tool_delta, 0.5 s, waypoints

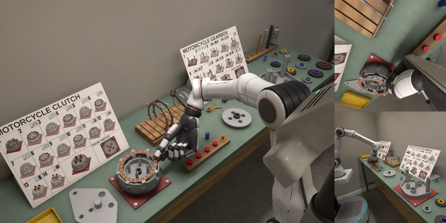R -38 780 709, -72 21 -67, 27 96 1, 0, tips 22 59 176, 25 76 178, 10 64 89, -15 61 79, -31 59 72. Base. Camera 1727, -1 63 78, 100 1 0

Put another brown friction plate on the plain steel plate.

R501503501499501500501t505529487i503472487m500500500r500500500l501500500 B500500500
